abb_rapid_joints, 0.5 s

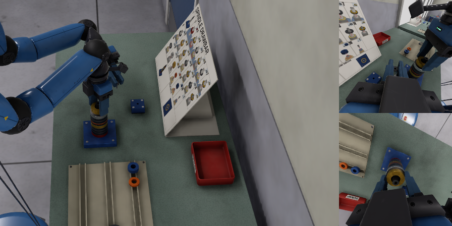R joints -45 29 70 0 -100 -167, 451 160 1003, -1 0 -100, -54 84 0, 50. L joints 34 10 76 70 -95 -97, 518 259 1019, 43 -83 -34, -89 -46 0, 14. Torso joints 845. Base. Camera 451 -1014 2175, 14 69 -71, 99 -13 6
T_ROB_R: MoveAbsJ [-45.3,29.1,70.4,0.2,-99.8,-167.2], vmax, fine, tool0;
T_ROB_R: g_MoveTo 49.6;
T_ROB_L: MoveAbsJ [34.0,9.6,75.8,69.7,-94.5,-96.6], vmax, fine, tool0;
T_ROB_L: g_MoveTo 14.4;
Set_torso [845.0];
Set_base [0.0,0.0,0.0];

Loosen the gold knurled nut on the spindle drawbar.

T_ROB_R: MoveAbsJ [-45.3,29.1,70.9,0.2,-100.0,-158.2], vmax, fine, tool0;
T_ROB_R: g_MoveTo 58.1;
T_ROB_L: g_MoveTo 0.4;
Set_base [0.0,0.1,0.0];
